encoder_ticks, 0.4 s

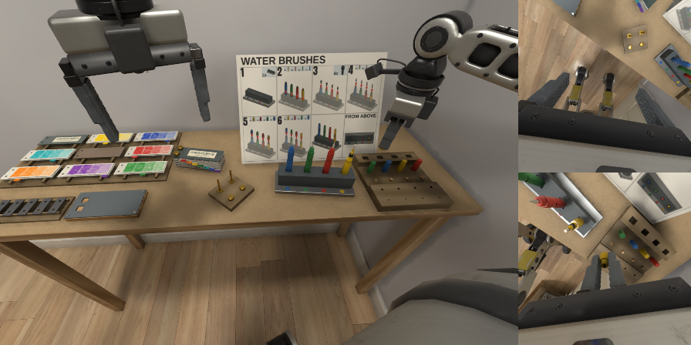R joints 58 89 -51 105 91 -97 -15, 357 -462 153, 1 0 -100, 51 -86 1, 13. L joints 109 10 -80 84 108 -104 79, 403 -15 292, 0 0 -100, 0 -100 0, 110. Torso joints 371. Camera 114 -33 447, 65 -29 -71, -41 -91 0
2708,3058,1472,3239,3083,944,1875,13,3283,2158,1140,3009,3271,859,2944,110,371

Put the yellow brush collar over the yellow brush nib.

2804,2981,1451,3249,3081,858,1769,0,3283,2158,1140,3009,3271,860,2944,110,372
